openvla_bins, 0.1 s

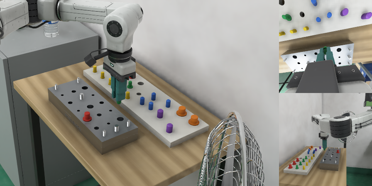R -62 5 1237, -5 84 54, 59 46 -66, 11. Base. Camera 1560, 5 -84 -54

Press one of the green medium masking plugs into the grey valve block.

120 135 116 128 128 128 0 128 128 128
